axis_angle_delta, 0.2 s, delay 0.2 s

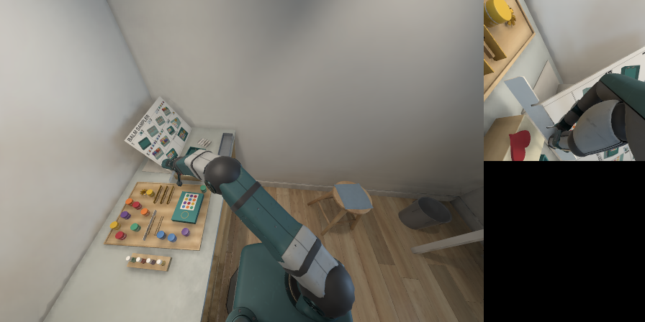R 491 639 92, 49 9 -87, 7 99 14, 0, tips 15 42 125, 17 54 126, 6 44 69. Base. Head 9 51. Camera 15 185 815, 62 10 -78, 16 -99 0

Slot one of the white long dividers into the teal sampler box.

position: 0.0 0.0 0.0; rotation: 0.27 0.56 0.79 0.1; thumb: 0.1 0.5 -0.1; index: 0.1 -0.5 -0.2; middle: 0.0 0.0 0.1
base: 9.9 -0.1 -1.5
